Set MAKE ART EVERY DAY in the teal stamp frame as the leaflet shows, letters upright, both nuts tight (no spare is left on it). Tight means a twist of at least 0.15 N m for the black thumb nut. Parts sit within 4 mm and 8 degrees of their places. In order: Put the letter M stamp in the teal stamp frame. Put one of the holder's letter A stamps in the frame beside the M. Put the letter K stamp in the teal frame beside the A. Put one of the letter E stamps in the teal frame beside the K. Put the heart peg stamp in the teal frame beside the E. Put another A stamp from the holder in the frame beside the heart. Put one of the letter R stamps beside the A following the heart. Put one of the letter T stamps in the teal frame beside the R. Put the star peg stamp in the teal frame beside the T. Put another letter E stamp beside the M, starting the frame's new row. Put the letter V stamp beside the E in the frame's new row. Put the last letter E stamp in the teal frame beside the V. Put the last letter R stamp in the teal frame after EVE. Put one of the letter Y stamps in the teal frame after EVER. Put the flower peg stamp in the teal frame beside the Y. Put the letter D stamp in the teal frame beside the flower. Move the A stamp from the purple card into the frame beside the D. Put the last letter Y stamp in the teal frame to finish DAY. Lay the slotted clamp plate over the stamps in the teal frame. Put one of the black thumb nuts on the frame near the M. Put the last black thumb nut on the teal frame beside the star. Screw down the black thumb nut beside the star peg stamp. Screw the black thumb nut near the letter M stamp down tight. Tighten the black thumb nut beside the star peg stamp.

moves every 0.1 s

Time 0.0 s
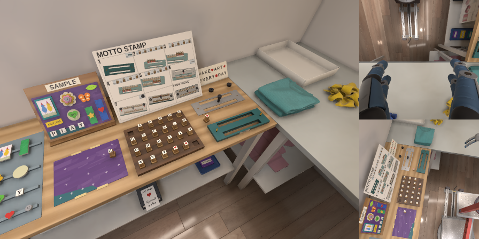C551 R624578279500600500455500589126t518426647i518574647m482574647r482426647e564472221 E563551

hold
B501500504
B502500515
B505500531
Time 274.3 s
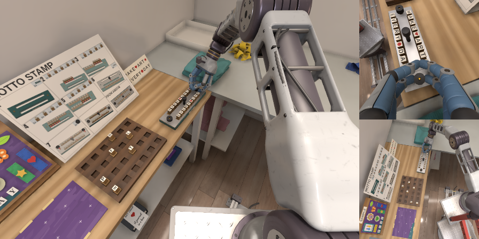C553 R519637403455582464437500578000t518497646i518506646m482517645r482484645e548535346 E502552

R500500501500521500500
R500500501500520499500
R500500501500513499500
R500500501500505500500
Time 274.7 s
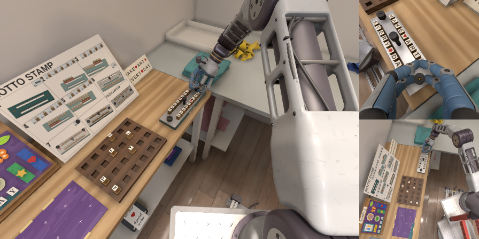C553 R518637404448582476458500591000t518497646i518506646m482518645r482484645e550529343 E502552

hold
hold
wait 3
Rt500519488i500473482m500472486r500527486
Rt500503495i500490492m500485494r500514494
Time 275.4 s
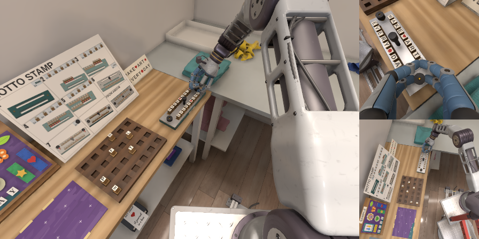C553 R518637404448582476459500591000t518497646i518506646m482517645r482484645e550529343 E502552

Rt500485500i500511499m500501500r500498500
Rt500483501i500518501m500507501r500492501
Rt500482503m500509502r500491502
Rt500489501i500512502m500509501r500492501
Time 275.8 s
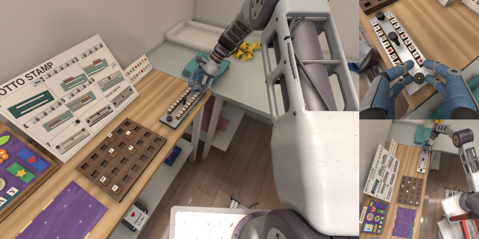C553 R518637404448582476459500591023t518481646i518520646m482521646r482478646e550529343 E502552

Rr500494502
Rt500498500m500506501r500495501
R500501499500489500500
R500501499500469500500m500502501
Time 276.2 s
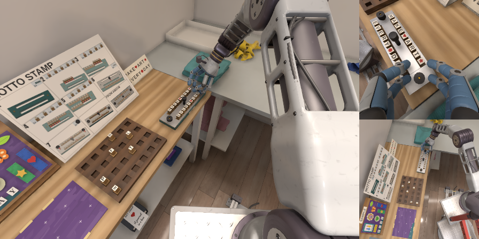C553 R518636404449582474454500589033t518475647i518524646m482528647r482473647e550530344 E502552

R500501499500454500500m500499500
R501501499500449500500m500498500r500500501
R502501498500448500500m500497500r500501500
R502501498500447499500r500502500
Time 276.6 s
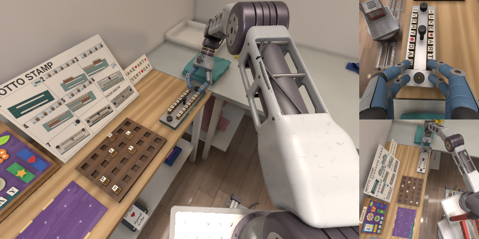C553 R520636403477582448408499540034t518475647i518525646m482527647r482472647e541547349 E502552

R501501498499459499500
R500501499499479500500r500502500
hold
Rm500499500
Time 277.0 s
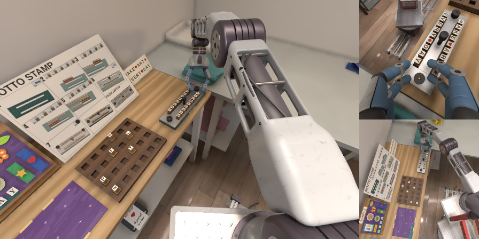C553 R521636402498582443400500504034t518475647i518525646m482526647r482474647e535554350 E502552

Rr500501500
Rt500504500i500497500m500496500r500504500
Rt500505500i500495500m500494500r500506500
R500501500500499500500t500505500m500494500
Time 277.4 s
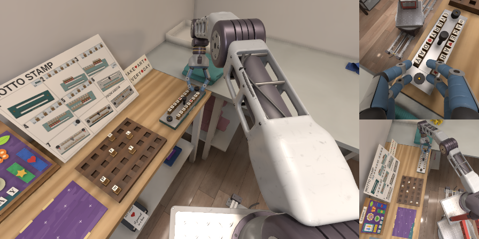C553 R521636402498582443400500504027t518479647i518522646m482522647r482477647e535554350 E502552

R500501499t500505500i500495500m500494500r500506500
R500501499500500500500t500505500i500495500m500494500r500506500
Rt500505500i500495500m500499500r500506500
Rt500505500i500495500m500499499r500501499
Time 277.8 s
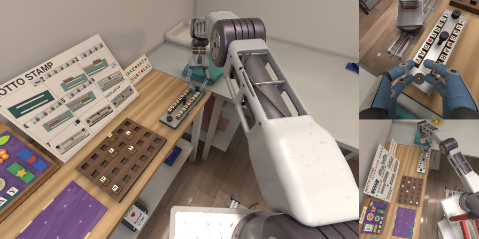C553 R521636402498582443400500503015t518485647i518516646m482520648r482481648e534554350 E502552

Rt500505500i500495500
Rt500505500i500495500r500500499
Rt500505500i500495500
R500501500t500505500i500495500m500499500
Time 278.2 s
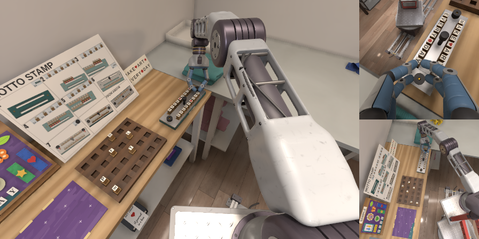C553 R521636402498582443400500503004t518491647i518511647m482520647r482480647e535554350 E502552

Rt500505500i500495500
Rt500504500i500495500
Rt500501500i500499500m500498500r500502500
Rt500506496i500491495m500489496r500511496
Rt500514492i500479488m500477491r500522491
Rt500522487i500469480m500466483r500533483
Rt500522486i500469479m500466482r500534482
hold
Rt500521487
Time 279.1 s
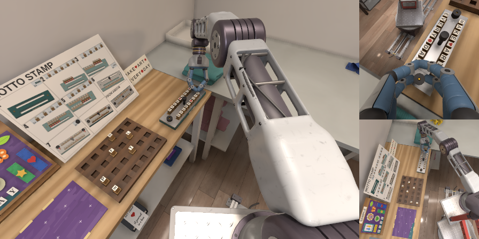C553 R521637402498582443400500503000t518496645i518506645m482518646r482482646e535554350 E502552

R500500500500505500500
R499500500500515500500
R499500501500523500500
R500501501500525500500
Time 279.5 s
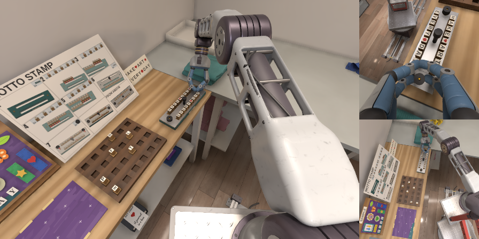C553 R520637402488582444402500522000t518496645i518506645m482517646r482483645e538551350 E502552

R500500501500520500500r500532483
R500500500500511500500
hold
hold
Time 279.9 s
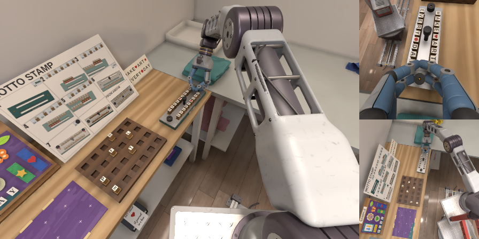C553 R520637402477582447408500539000t518496645i518506645m482517646r482484645e541547349 E502552

hold
hold
hold
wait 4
R500500500500511500500
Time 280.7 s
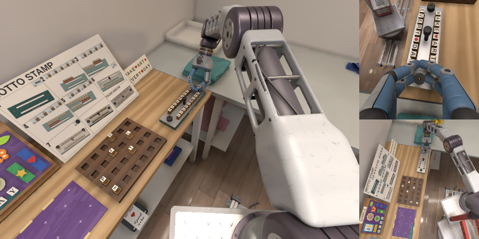C553 R520637402477582447408500540000t518496645i518506645m482517646r482484645e541547349 E502552

R500500500500521500500
R500500501500526500500
R499500501500525500500
R500500501500517500500
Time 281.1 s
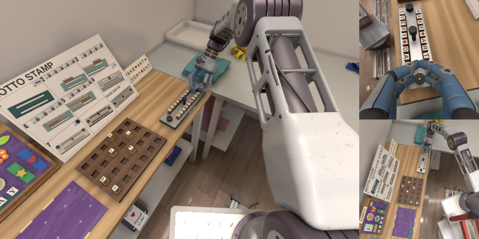C553 R519637403461582458427500568000t518496645i518506645m482518646r482484645e546539347 E502552

hold
hold
hold
hold
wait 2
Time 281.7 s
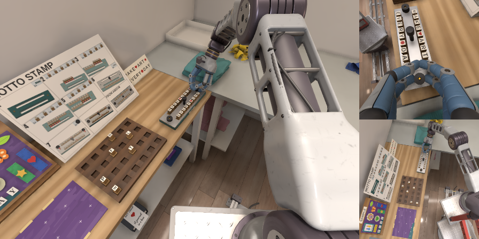C553 R519637403460582459429500570000t518496645i518506645m482518646r482484645e547538347 E502552

hold
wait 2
R500500501500511500500
R500500501500521500500
R499500501500526500500
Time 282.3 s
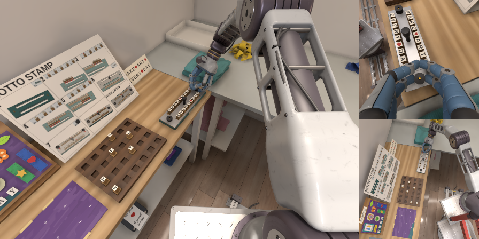C553 R519637403454582465439499579000t518496645i518506645m482518646r482484645e548534346 E502552

R499500501500525499500
R500500501500516499500
hold
hold
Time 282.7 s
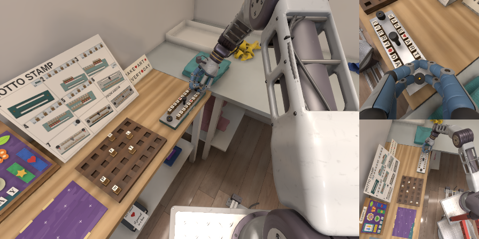C553 R518637404448582476458500591000t518496645i518506645m482518646r482484645e550528343 E502552

hold
hold
hold
hold
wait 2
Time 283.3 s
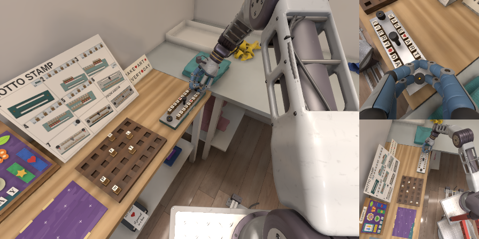C553 R518637404448582476458500591000t518496645i518506645m482518646r482484645e550528343 E502552

hold
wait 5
Rt500518489i500472482m500469484r500529486
Rt500504495i500488492m500482492r500516493
Rt500486501i500509500m500499499r500499500
